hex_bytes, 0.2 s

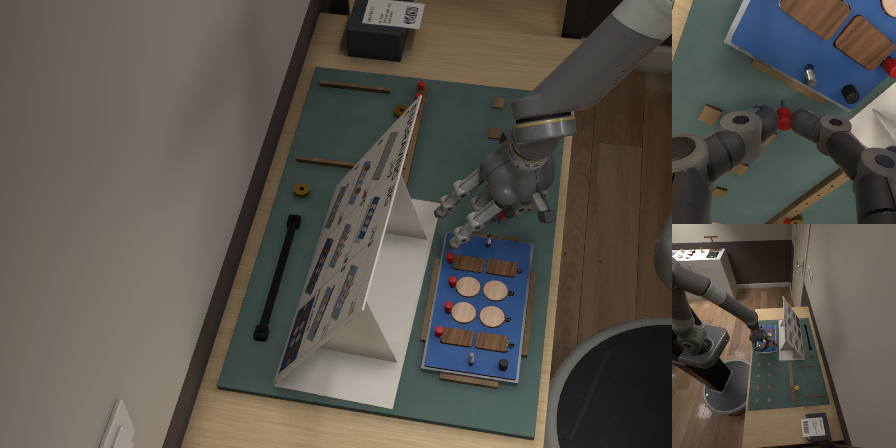R 218 1392 1121, -12 98 17, -94 -6 -33, 8, tips 0 -16 176, 30 94 177, 0 15 178, -30 95 176. Base. Camera 1487, -3 78 62, 100 4 0

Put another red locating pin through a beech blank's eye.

A808DD7A3800800800FFF800800800800800800800800800800800800800800800
